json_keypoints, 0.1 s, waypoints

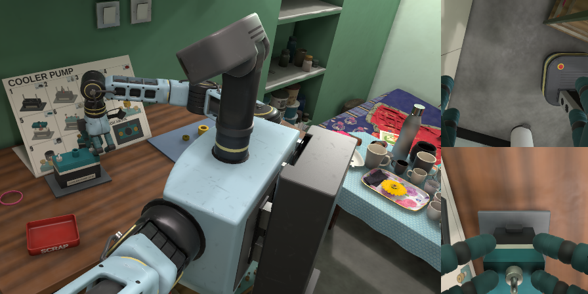R 556 -214 84, 0 0 -100, -89 45 0, 28, tips 18 -22 109, 19 22 109, -19 22 109, -19 -22 109. L 337 472 221, 0 0 -100, 0 -100 0, 112, tips 19 66 131, 19 -66 131, -19 -66 131, -19 66 131. Base. Camera -160 576 811, 32 -78 -55, -89 -44 11
{"right": {"points": [555.7, -213.4, 204.0, 577.0, -224.9, 84.0, 534.1, -203.0, 84.0], "thumb": [18.4, -22.0, 109.2], "index": [18.6, 22.3, 109.1], "middle": [-18.6, 22.1, 108.8], "ring": [-18.6, -22.0, 109.1]}, "left": {"points": [337.6, 471.9, 340.7, 337.4, 405.8, 220.8, 337.5, 537.5, 220.5], "thumb": [18.6, 66.1, 131.0], "index": [18.6, -66.1, 131.0], "middle": [-18.6, -66.1, 131.0], "ring": [-18.6, 66.1, 131.0]}, "base": [0.0, 0.0, 0.000]}

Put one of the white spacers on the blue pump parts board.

{"right": {"points": [555.6, -213.3, 204.1, 574.3, -223.6, 84.1, 536.6, -204.3, 84.1], "thumb": [18.4, -17.0, 109.2], "index": [18.6, 17.3, 109.1], "middle": [-18.6, 17.1, 108.9], "ring": [-18.6, -17.1, 109.2]}, "left": {"points": [337.2, 471.1, 341.1, 337.1, 405.0, 221.2, 337.2, 536.7, 221.0]}, "base": [-0.1, 0.0, 0.000]}
